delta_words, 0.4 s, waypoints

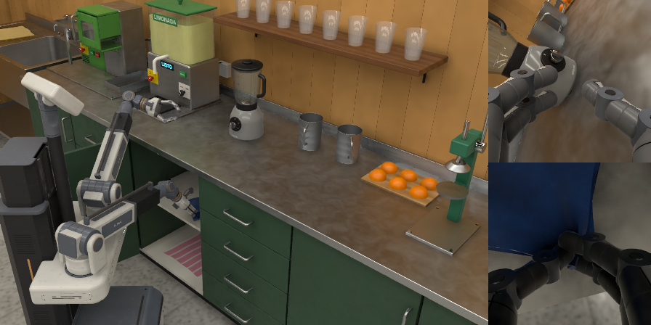R -242 1540 2234, 48 81 34, 57 1 -82, 0, tips 0 -5 143, 12 -1 143, -12 9 146. L -314 1041 2330, 94 18 -28, -29 84 -45, 20, tips 0 19 146, 12 -18 146, -12 -18 146. Camera 2073, 0 49 87, 100 -1 0

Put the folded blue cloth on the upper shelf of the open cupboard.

R down 3 away 1 tipaway 0t500515491i500493497m500483492 L right 0 open 1t500500500i500500500m500499501
